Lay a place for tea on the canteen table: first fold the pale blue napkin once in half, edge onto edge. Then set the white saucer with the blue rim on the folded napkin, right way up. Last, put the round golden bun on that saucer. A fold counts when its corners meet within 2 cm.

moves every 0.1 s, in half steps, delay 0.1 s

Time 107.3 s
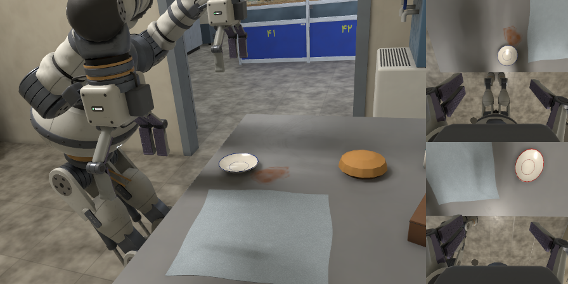C525 R462565368500600500463500407120e459505436 L503550463500600500463500407120e498507529

hold
L500518494500510500500
L499544482500524500500
L496572470500540500500
L494590462500552500500
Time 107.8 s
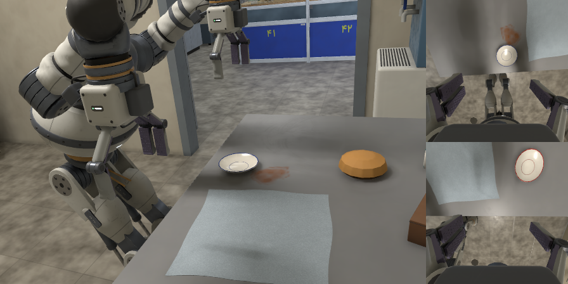C525 R462565368500600500463500407120e459505436 L503555461500600500454500411120e499508528

L494598460500556500500e520558467
L496598462500556500500
L496592466498552500500
L497582472498546500500
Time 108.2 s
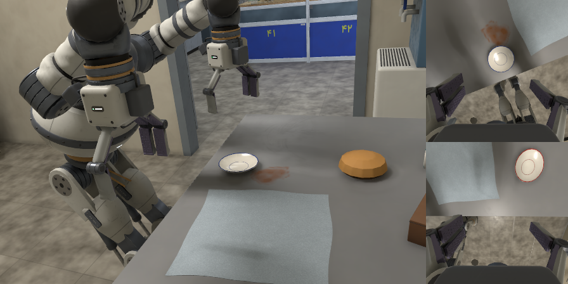C525 R462565368500600500463500407120e459505436 L503574453499600501425500434120e502518521

L497572480498532498500
L499564486
L498556492e508528494
L500546498e510528499
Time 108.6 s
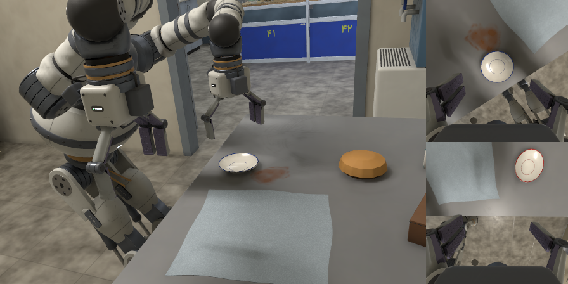C525 R462565368500600500463500407120e459505436 L502589450500600500414500449120e504527517

L500532500
hold
L500504500500500500500
hold
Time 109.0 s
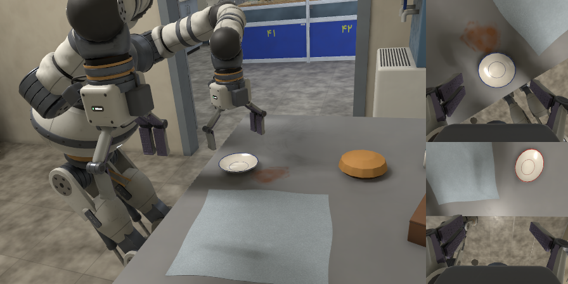C525 R462565368500600500463500407120e459505436 L502593450500600500414500449120e505529517

hold
L500518500
L500536498
L500550498
L500552500
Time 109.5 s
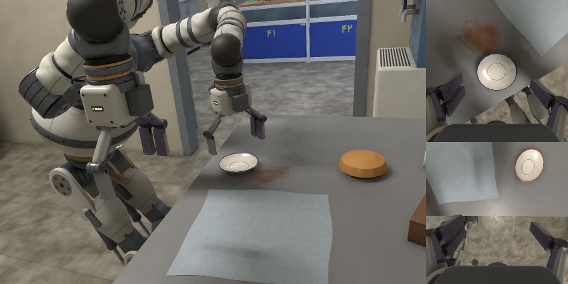C525 R462565368500600500463500407120e459505436 L502597449500600500414500449120e505531516

L500548500
L500542500
L500534500e504522498
L500526500
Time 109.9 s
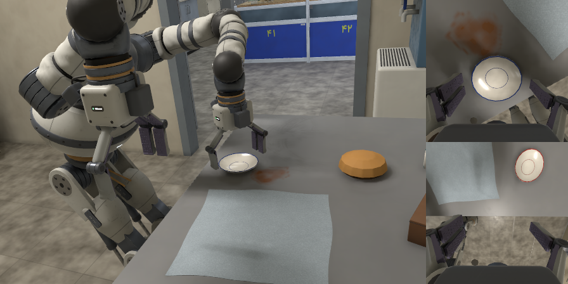C525 R462565368500600500463500407120e459505436 L502607449500600500414500449120e506536515

hold
hold
L500500500
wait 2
L500500500500500500470
L500502500
hold
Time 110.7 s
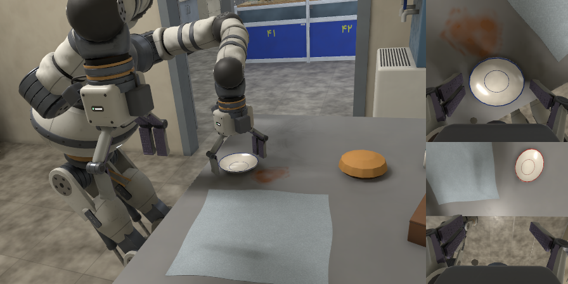C525 R462565368500600500463500407120e459505436 L502609449500600500414500449120e506537515

hold
hold
hold
hold
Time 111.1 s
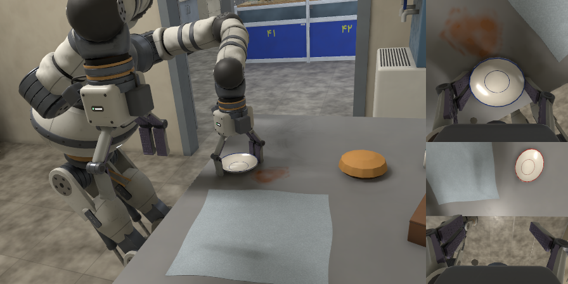C525 R462565368500600500463500407120e459505436 L502609449500600500414500449095e506537515

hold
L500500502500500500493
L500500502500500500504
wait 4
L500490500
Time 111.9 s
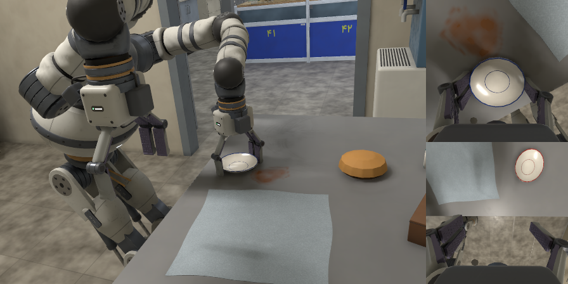C525 R462565368500600500463500407120e459505436 L502609450500600500414500449095e506537515

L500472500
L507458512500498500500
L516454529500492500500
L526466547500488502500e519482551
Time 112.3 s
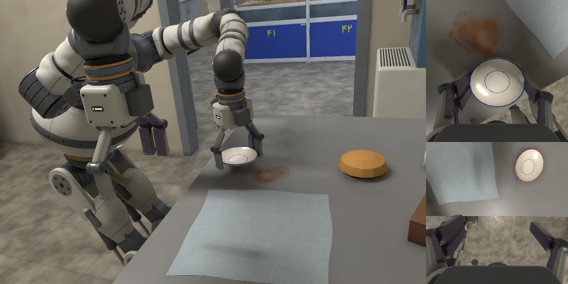C525 R462565368500600500463500407120e459505436 L503603452501600500415501447096e506533519

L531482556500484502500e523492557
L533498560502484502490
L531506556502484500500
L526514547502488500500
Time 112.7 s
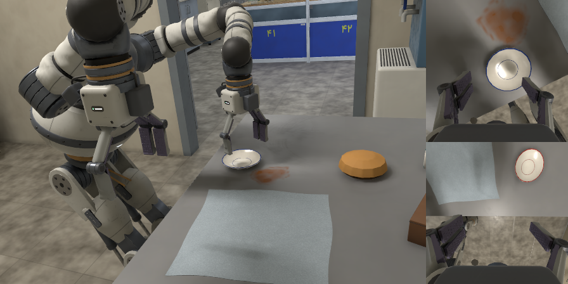C525 R462565368500600500463500407120e459505436 L509601463500600500421500438096e510531530

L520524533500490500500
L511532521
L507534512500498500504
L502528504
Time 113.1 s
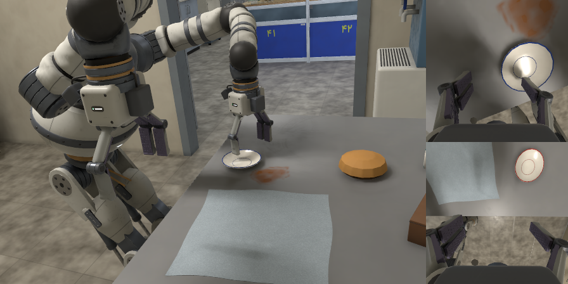C525 R462565368500600500463500407120e459505436 L512606468500600499424500435086e512533534

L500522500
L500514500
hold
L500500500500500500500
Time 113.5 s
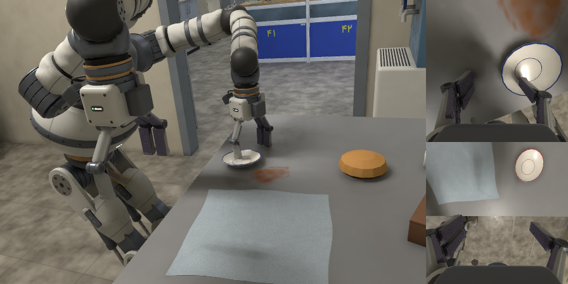C525 R462565368500600500463500407120e459505436 L512608468499600499424499435091e512534534

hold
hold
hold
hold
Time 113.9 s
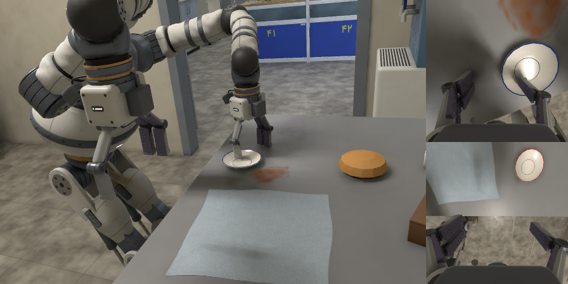C525 R462565368500600500463500407120e459505436 L512608468499600499424498435090e512534534

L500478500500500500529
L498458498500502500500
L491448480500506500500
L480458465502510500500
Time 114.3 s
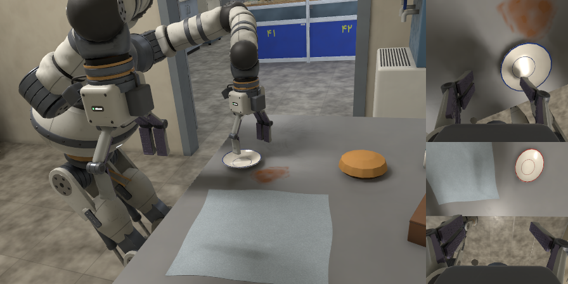C525 R462565368500600500463500407120e459505436 L511602467499600498423498436094e511531534

L471476449500512500500
L469490448500514498500e486504453
L474500453500514500500
L480502463500510500500
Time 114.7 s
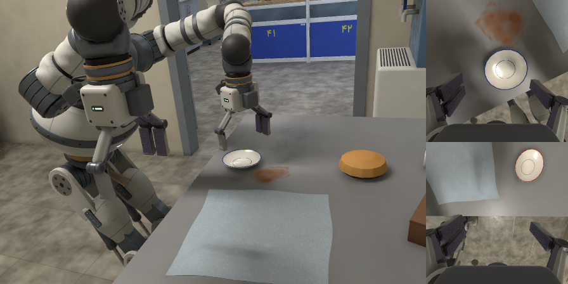C525 R462565368500600500463500407120e459505436 L506599457499600499418499443120e508530524

L489504479500506500500
hold
L498500498
hold
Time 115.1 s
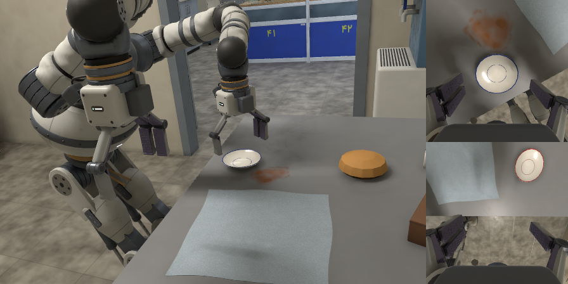C525 R462565368500600500463500407120e459505436 L505599454499600499416499445120e507531521

hold
L500516500
L500532500
L500542500
L500538498
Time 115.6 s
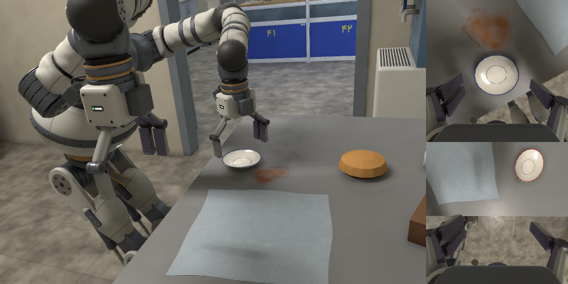C525 R462565368500600500463500407120e459505436 L504603454499600499416499445120e507533521

L500532500
L500524500
L500514500
hold
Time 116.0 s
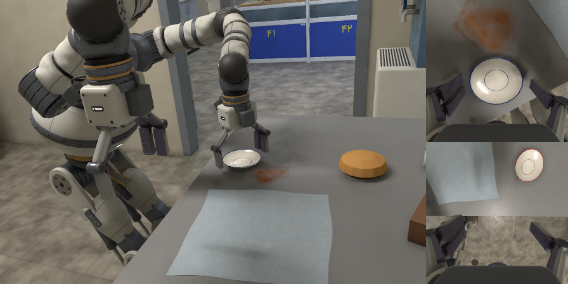C525 R462565368500600500463500407120e459505436 L504609454499600499416499445120e508535520

hold
hold
L500500500500500500470
hold
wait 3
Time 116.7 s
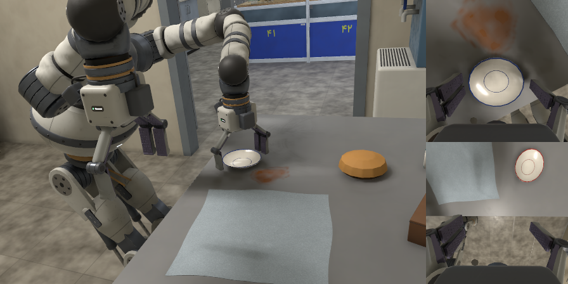C525 R462565368500600500463500407120e459505436 L504609454499600499416499445118e508535520

hold
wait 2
L500500500498500500496
hold
hold
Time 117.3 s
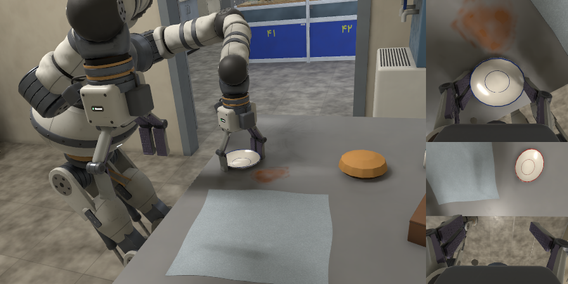C525 R462565368500600500463500407120e459505436 L504609454500600499416499445093e508535520

hold
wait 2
L500490502
L500470504e500488504
L507456514500498500500e505484518
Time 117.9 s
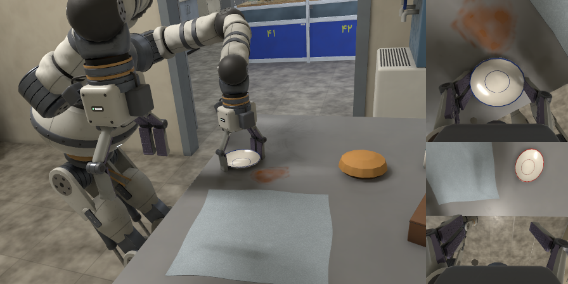C525 R462565368500600500463500407120e459505436 L504608454499600499416499445093e508534521

L518456531502492500500
L526470547502486500500
L531486554500484502500
L527508551500486502500
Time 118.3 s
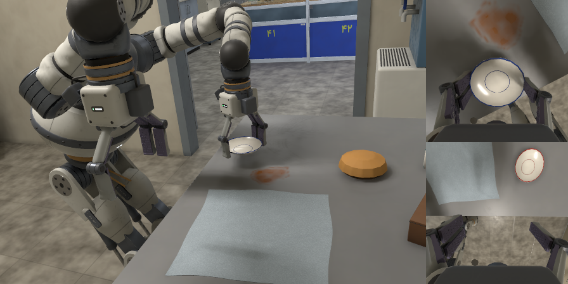C525 R462565368500600500463500407120e459505436 L508600461500600498420499440093e510530529

L524522541502490500500
L515530525502494500500
L507532512e508520506
L502530504500498500500e504520502
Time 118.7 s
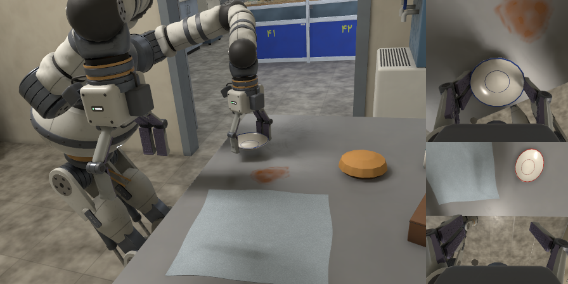C525 R462565368500600500463500407120e459505436 L512604467500600499423499436093e511531534

L500524500e504518500
L500514500e502508502
Le502508502
L500500500500500500505
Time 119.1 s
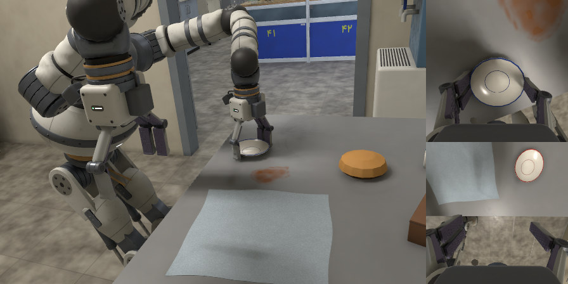C525 R462565368500600500463500407120e459505436 L512609468499600499424499435094e512535534

hold
hold
hold
hold
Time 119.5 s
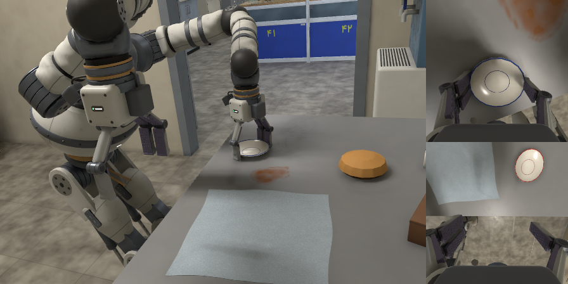C525 R462565368500600500463500407120e459505436 L512609468500600499424499435093e512535534

hold
L500502500500500500526
hold
hold
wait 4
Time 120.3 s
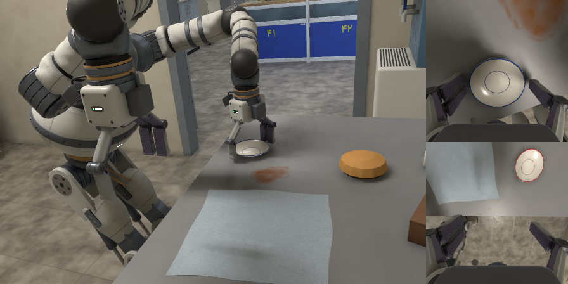C525 R462565368500600500463500407120e459505436 L512609468500600499424499435119e512535534

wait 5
L500484500
L500458500
L504430504500502500500
L511414511500504500500
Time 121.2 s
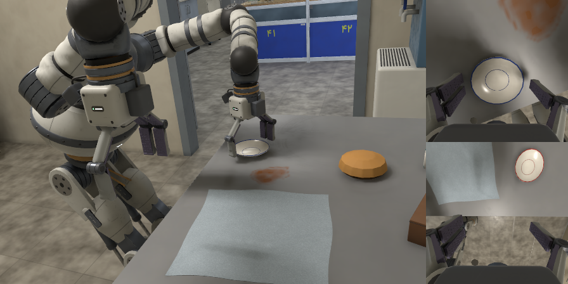C525 R462565368500600500463500407120e459505436 L512606468500600499424499435119e512533534

L517418519500512500500e495466526
L519436525500526500500
L522458529500536502500
L526470533502540500500
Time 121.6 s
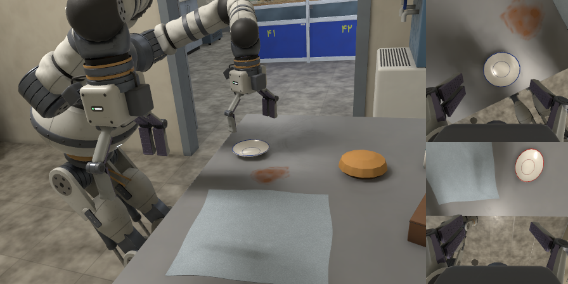C525 R462565368500600500463500407120e459505436 L515590472500600498417499444119e511525541

L526476533502536500500
L524478531500534500500
L521482527500528500500
L519484523500526500500
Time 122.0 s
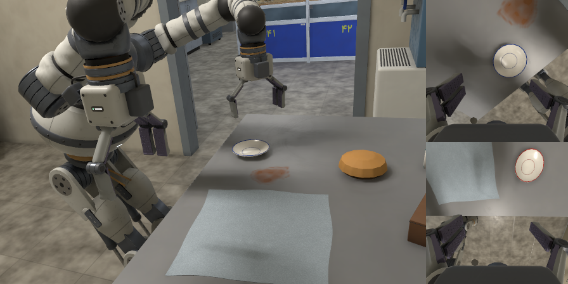C525 R462565368500600500463500407120e459505436 L520585478499600498406499466119e511524546

L517488519502522500500e503508516
L515490517502518500500e503508514
L511494513500512500500
hold
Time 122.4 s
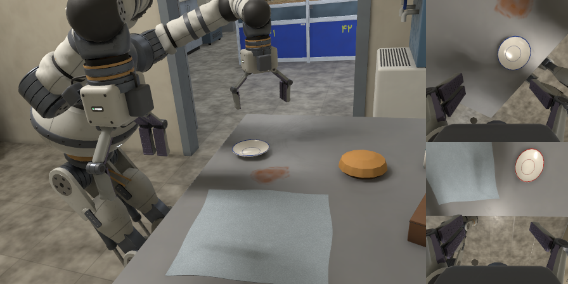C525 R462565368500600500463500407120e459505436 L523583482499600499402499480119e512525549

hold
hold
R500502500
R496508504504500504500
R493522512510502507500e500502492
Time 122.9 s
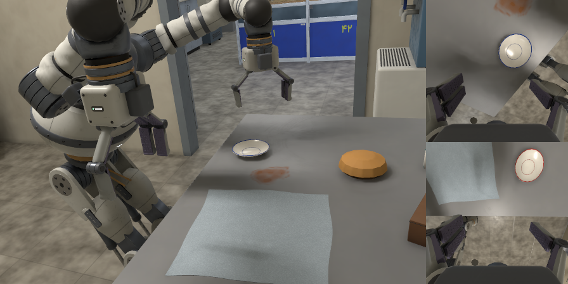C525 R462565368500600500463500407120e459505436 L523582482499600499402499481119e512525550

R487540523517502513500e499504484
R480554531523502519500e499506480
R472564542529502526500e501510472
R467570552534500532500e498510468
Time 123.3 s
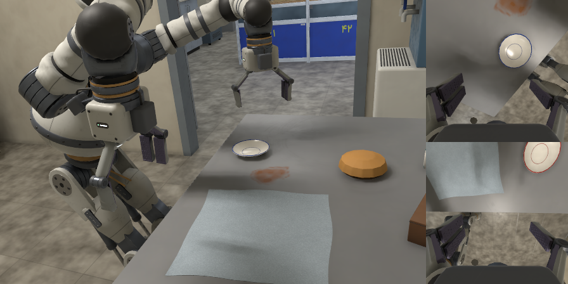C525 R460572372492599510462506408120e459506433 L523583482499600499402499481119e512526550

R465572560536498538500e498514462
R464572568538494542500e498518456
R462568570540490544500e495522450
R462560570538484544500e493522450
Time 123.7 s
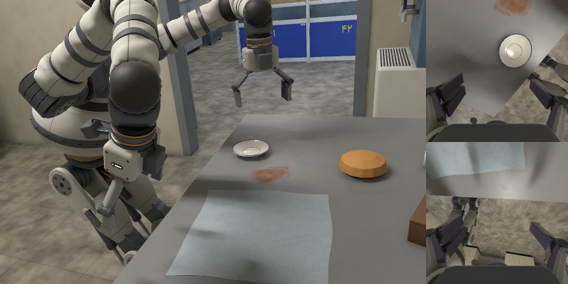C525 R452587385465587534460519410120e459510424 L523582482499600498402499481119e511525550

R465552566534476542500e491524448
R473542559528470539500e487522449
R485538549522464533500e485524449
R498534536515460523500e483524449
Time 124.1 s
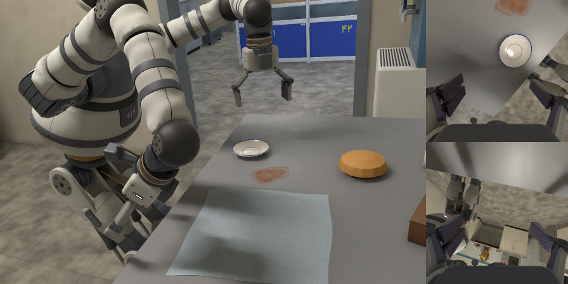C525 R445597397437565542468528409120e457514415 L523583482499600498402499481119e512526550

R515532525507456512500e481524449
R531530516500456502500e477522451
R548528507493460490500e476522453
R566522499489464479500e474520455
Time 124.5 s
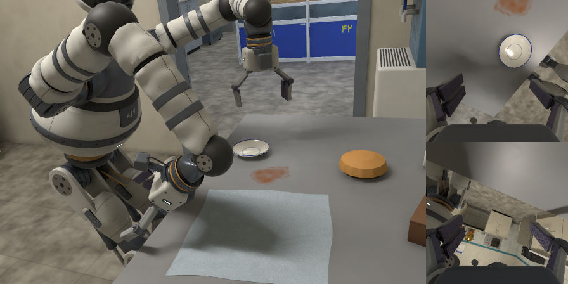C525 R449603402422558523494529405120e453519405 L523582482499600498402499481119e511525550

R582514494482470467500e470518456
R594506491480478459500e470516460
R608500490479488451500e468516462
R620494492481500443500e468516464
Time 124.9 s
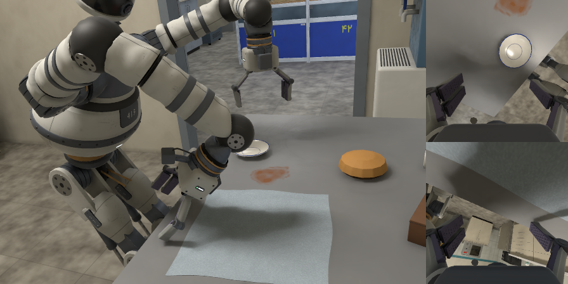C525 R462606401431572503515519403120e450522399 L523583482499600499402499481119e512526550

R624488496487512439500e470516468
R624478496491518436500e470514470
R614470494495522440500e470514472
R600464491497522446500e473510475
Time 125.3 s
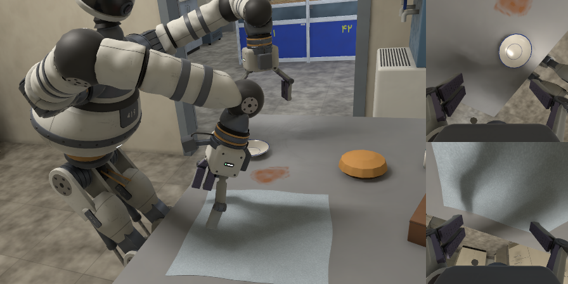C525 R489603400468595497513501401120e444526392 L523582482499600498402499481119e511525550

R581464488500520454500e477510479
R563466489502516464500e481506485
R544474492501512474500e485504489
R526482495501508484500e490502493
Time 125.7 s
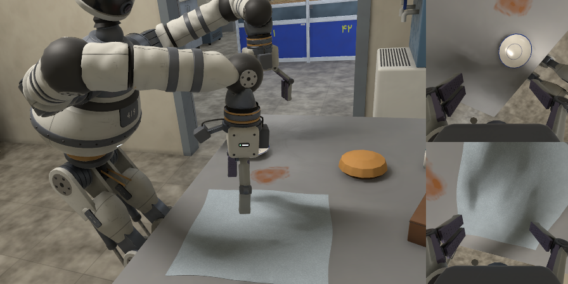C525 R503597398493600499500499400120e441527390 L523583482499600499402499481119e512526550

hold
hold
hold
hold
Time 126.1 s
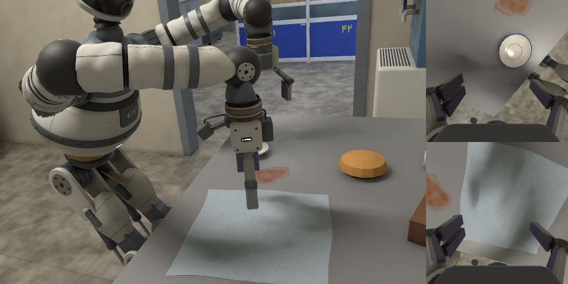C525 R506594398500600500497500400120e440527389 L523582482499600499402499481119e512525550

R500524500
R500546500
R500558500
R500554500
R500546500
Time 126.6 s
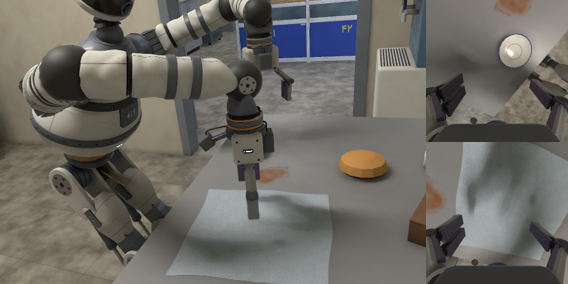C525 R506602397500600500497500400120e441531388 L523582482499600499402499481119e512525550

R500538502
R500522500
R500508500
hold
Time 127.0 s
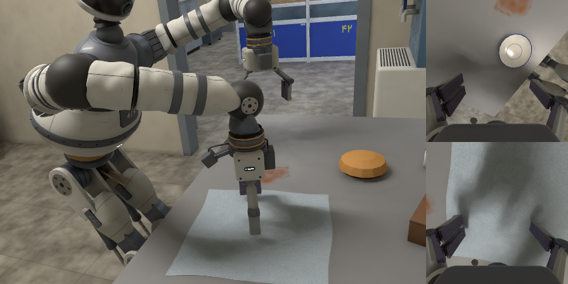C525 R506609398499600500497500400120e442533388 L523582482499600499402499481119e512525550

hold
R500504500
R500514500
R500518500
R500512500
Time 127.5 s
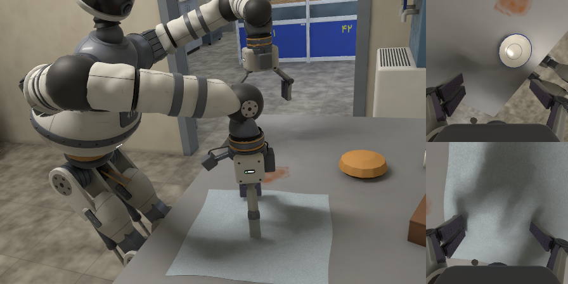C525 R506611398500600500497500400120e442534388 L523582482499600499402499481119e512525550

R500506500
R500504500
R500506508
R501506522
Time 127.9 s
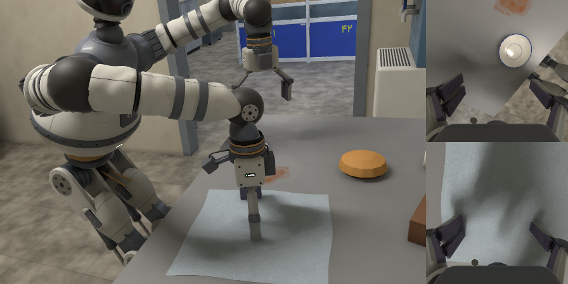C525 R506611398500600500497500400120e442534388 L523582482499600499402499481119e512525550

R502506540500498500500
R503506556
R501504564
R502504568500500500500
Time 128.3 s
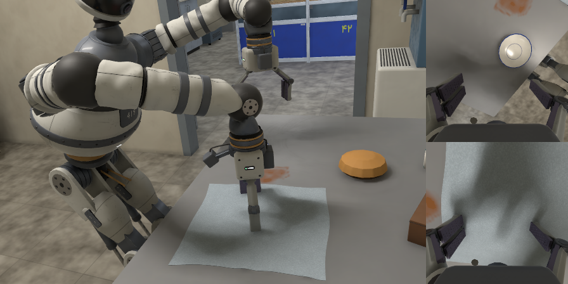C525 R506611407500600500497500400120e445532391 L523583482499600499402499481119e512525550

R501504564
R501504558
R500504546
R502504536
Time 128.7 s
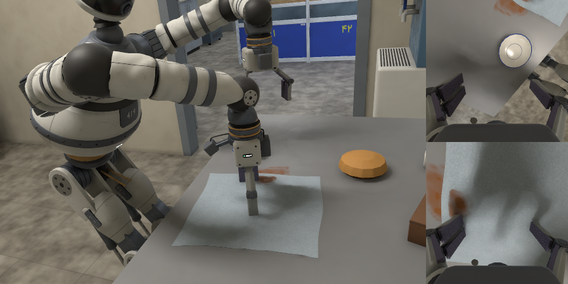C525 R507611418500600500497500400120e448530394 L523582482499600499402499481119e512525550

R501504526
hold
hold
hold
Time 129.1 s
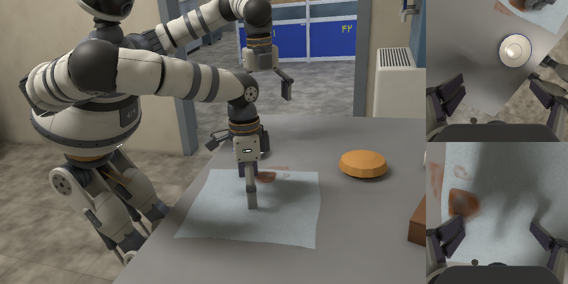C525 R507611421500600500497500400120e449530395 L523582482499600499402499481119e511525550

R498472498500500500490 L500500500500500500460
R498444496500504500490 L500500496500500500460
R497432482500520500460 L495500472500508500460
R494446468500538500460e480480491 L489502442500516498500
R494468456500558502460e479488489 L483506413500524498500
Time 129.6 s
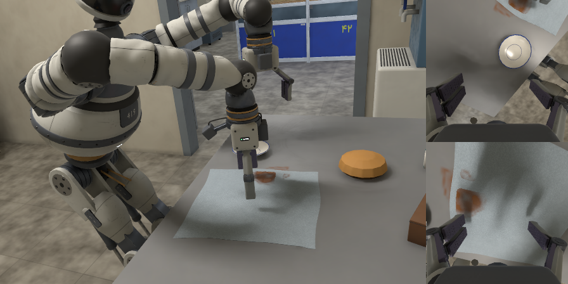C525 R506602419501600500490500401095e446524394 L523582479499600499401498484113e511525544

R491484452500570500460e477494485 L481508399500528498460
R491496452500576500463 L478506391500532498460
R489502448500576500500 L478508389498532498460
R489502446500576500500 L478510393498532498460
